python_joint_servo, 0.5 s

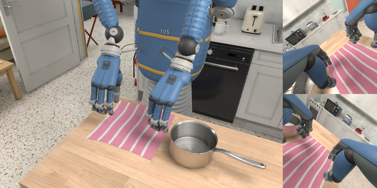R joints 129 5 33 106 -113 -30 104, 702 -30 85, -1 0 -100, 98 17 -1, 66, tips 27 29 198, 37 121 200, 7 122 200, -22 124 194. L joints 139 -2 4 114 -6 12 2, 693 205 85, -1 1 -100, -99 14 1, 69, tips 27 -27 198, 37 -122 200, 7 -122 200, -22 -124 194. Torso joints 329. Camera 1427 462 737, -74 -36 -57, -43 90 1
right.servo_j([2.246, 0.095, 0.582, 1.841, -1.969, -0.523, 1.818])
right.gripper.move(0.066)
right.move_thumb(0.027, 0.029, 0.198)
right.move_index(0.037, 0.121, 0.200)
right.move_middle(0.007, 0.122, 0.200)
right.move_ring(-0.022, 0.124, 0.194)
left.servo_j([2.429, -0.038, 0.068, 1.984, -0.102, 0.202, 0.032])
left.gripper.move(0.069)
left.move_thumb(0.027, -0.027, 0.198)
left.move_index(0.037, -0.122, 0.200)
left.move_middle(0.007, -0.122, 0.200)
left.move_ring(-0.022, -0.124, 0.194)
torso.move(0.329)

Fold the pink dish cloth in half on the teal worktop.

right.servo_j([2.239, 0.099, 0.583, 1.841, -1.990, -0.527, 1.833])
right.gripper.move(0.070)
right.move_thumb(0.027, 0.027, 0.198)
right.move_index(0.037, 0.123, 0.200)
right.move_middle(0.007, 0.124, 0.200)
right.move_ring(-0.022, 0.123, 0.194)
left.servo_j([2.422, -0.034, 0.066, 1.983, -0.103, 0.214, 0.031])
left.gripper.move(0.070)
left.move_thumb(0.027, -0.026, 0.198)
left.move_index(0.037, -0.123, 0.200)
left.move_middle(0.007, -0.123, 0.200)
left.move_ring(-0.022, -0.123, 0.194)
